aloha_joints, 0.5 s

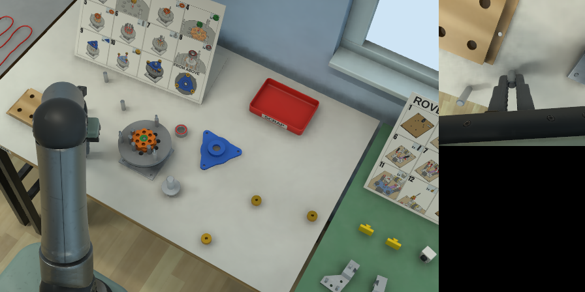R joints -22 25 17 119 -12 37 17, 392 256 862, 0 0 -100, 50 -87 0, 11. Torso joints 471. Base. Camera -184 -446 2303, 46 24 -86, 51 -86 3
[-0.382, 0.440, 0.294, 2.079, -0.210, 0.653, 0.296, 0.10, 0.471, 0.000, 0.000, 0.000]

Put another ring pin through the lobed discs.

[-0.348, 0.367, 0.317, 2.054, -0.171, 0.747, 0.250, 0.00, 0.471, 0.000, 0.000, 0.000]
